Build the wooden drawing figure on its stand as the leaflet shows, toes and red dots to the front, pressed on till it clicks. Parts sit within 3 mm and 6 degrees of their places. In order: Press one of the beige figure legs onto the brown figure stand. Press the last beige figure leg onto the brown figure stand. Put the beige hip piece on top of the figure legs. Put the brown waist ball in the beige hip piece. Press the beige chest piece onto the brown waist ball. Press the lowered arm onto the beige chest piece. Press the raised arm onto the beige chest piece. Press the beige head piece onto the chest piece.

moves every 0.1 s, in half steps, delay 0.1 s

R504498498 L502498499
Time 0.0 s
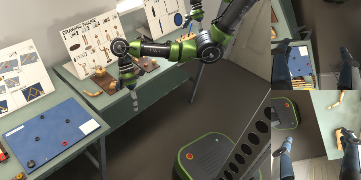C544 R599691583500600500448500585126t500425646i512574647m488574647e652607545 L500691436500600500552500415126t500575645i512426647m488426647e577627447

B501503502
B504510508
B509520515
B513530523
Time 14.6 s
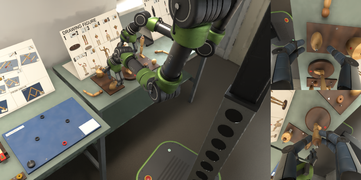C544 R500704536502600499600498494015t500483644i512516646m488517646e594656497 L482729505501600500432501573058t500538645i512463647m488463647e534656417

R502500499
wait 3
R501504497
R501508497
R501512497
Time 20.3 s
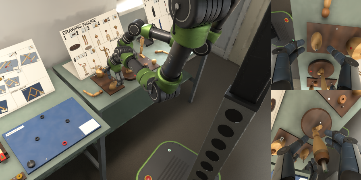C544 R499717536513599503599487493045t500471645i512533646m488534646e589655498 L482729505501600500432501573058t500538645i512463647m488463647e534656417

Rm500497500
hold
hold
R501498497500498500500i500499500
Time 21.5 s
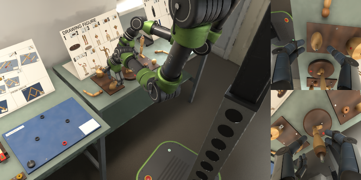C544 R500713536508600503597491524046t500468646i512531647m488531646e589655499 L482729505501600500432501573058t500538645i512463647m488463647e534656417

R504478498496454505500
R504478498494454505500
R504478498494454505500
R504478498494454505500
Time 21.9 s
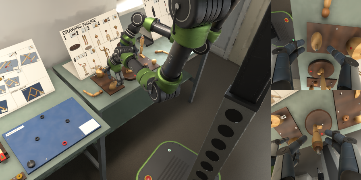C544 R500710535504600502586495550046t500468646i512531647m488531646e589655501 L482729505501600500432501573058t500538645i512463647m488463647e534656417

R502478499496454506500
R502480499496458506500
R504486498497468504500
hold
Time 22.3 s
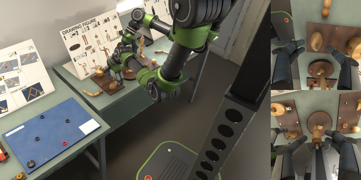C544 R500707535500600501572499570046t500468646i512531647m488531646e587654502 L482729505501600500432501573058t500538645i512463647m488463647e534656417

hold
R501496497t500505500i500496500m500496501
Ri500495500
Rt500505500i500495500m500495500
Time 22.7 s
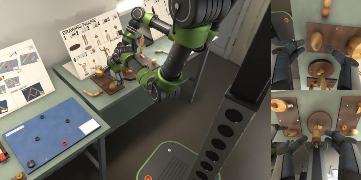C544 R500706535500600500568500574042t500470646i512529647m488530647e586654503 L482729505501600500432501573058t500538645i512463647m488463647e534656417

Rt500505500i500495500m500494500
Rt500505500i500495500m500494500
Rt500505500i500495500m500495500
Rt500505500i500495500m500494500
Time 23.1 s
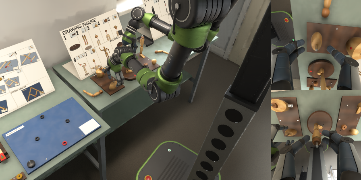C544 R500706535500600500568500574031t500476646i512524647m488524647e586654503 L482729505501600500432501573058t500538645i512463647m488463647e534656417

Rt500505500i500495500m500494500
Rt500505500i500495500m500495500
Rt500505500i500495500m500494500
Rt500501500i500495500m500497500
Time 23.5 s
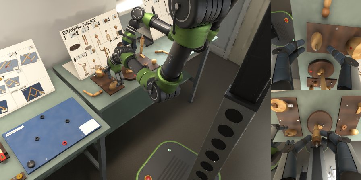C544 R500706535500600500568500573020t500481646i512518647m488518647e586654503 L482729505501600500432501573058t500538645i512463647m488463647e534656417

Rt500504499i500497499m500497499
R502500499t500511495i500492497m500492497
Rt500518492i500488495m500487495
Rt500518491i500486494m500487494
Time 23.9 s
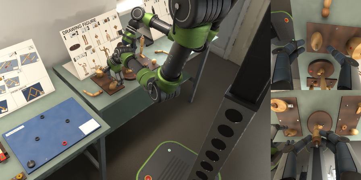C544 R500706535500600500568500573015t500484645i512517647m488515647e586654503 L482729505501600500432501573058t500538645i512463647m488463647e534656417

Rt500517492i500485494
Rt500517493m500488495
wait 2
R501498497500516500500
R499498498500532500500
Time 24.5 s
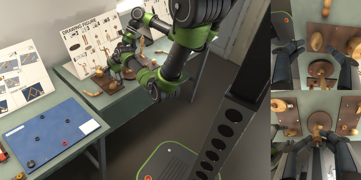C544 R500706535500600500568500573013t500485644i512517646m488514646e586654503 L482729505501600500432501573058t500538645i512463647m488463647e534656417

R499498498500544500500
R499498498500550500500
R502500499500550500500
R502500499502552499500
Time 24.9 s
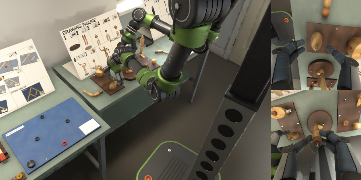C544 R500706535501600500581499559013t500485644i512517646m488514646e588655502 L482729505501600500432501573058t500538645i512463647m488463647e534656417

R500498500502552499500
R499500498502552499500
R499498498503550501500
R499500498503550501500
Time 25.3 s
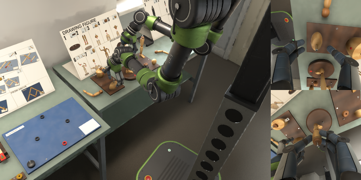C544 R500706535502600500594498534013t500485644i512517646m488514646e591656499 L482729505501600500432501573058t500538645i512463647m488463647e534656417

R501500497503550501500
R499498498500552500500
R499498498500552500500
R500498500500548500500
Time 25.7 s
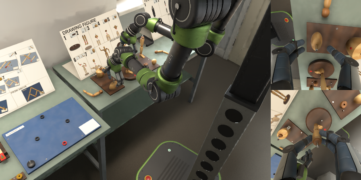C544 R500706535502600501600498506013t500485644i512517646m488514646e593656497 L482729505501600500432501573058t500538645i512463647m488463647e534656417

R499500498502534499500t500516493i500484493m500489496
R501500497503520501500t500512495i500488495m500492497
Rt500504499i500496499m500497499
R502498499t500499500i500501500m500501500
